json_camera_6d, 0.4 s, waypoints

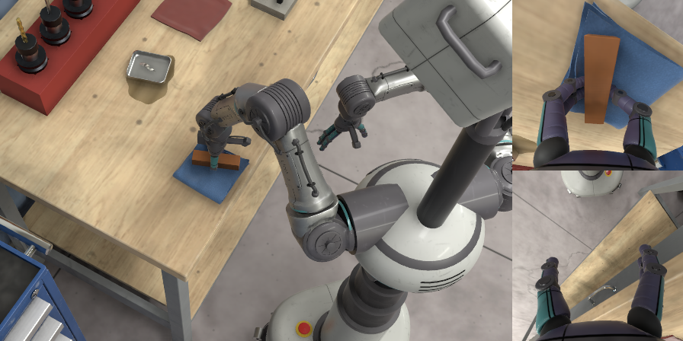R 186 -67 1631, -4 46 89, -96 23 -17, 83, tips 0 -50 96, 8 49 97, -8 49 97. L -84 -24 1607, -5 46 89, -13 88 -46, 19, tips 0 15 95, 8 -16 97, -8 -16 97. Camera 2334, 5 -46 -88
{"right": {"position": [0.186, -0.067, 1.631], "rotation": [0.285, 0.858, -0.428, -0.958, 0.234, -0.168], "gripper": 0.083, "thumb": [0.000, -0.050, 0.096], "index": [0.008, 0.049, 0.097], "middle": [-0.008, 0.049, 0.097]}, "left": {"position": [-0.084, -0.024, 1.607], "rotation": [0.990, 0.142, -0.015, -0.133, 0.876, -0.464], "gripper": 0.019, "thumb": [0.000, 0.015, 0.095], "index": [0.008, -0.016, 0.097], "middle": [-0.008, -0.016, 0.097]}}

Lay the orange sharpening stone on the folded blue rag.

{"right": {"position": [0.186, -0.067, 1.631], "rotation": [0.285, 0.858, -0.429, -0.958, 0.234, -0.168], "gripper": 0.083, "thumb": [0.000, -0.050, 0.096], "index": [0.008, 0.048, 0.097], "middle": [-0.008, 0.049, 0.097]}, "left": {"position": [-0.085, -0.024, 1.608], "rotation": [0.990, 0.141, -0.016, -0.132, 0.875, -0.466], "gripper": 0.021, "thumb": [0.000, 0.016, 0.095], "index": [0.008, -0.016, 0.097], "middle": [-0.008, -0.016, 0.097]}}
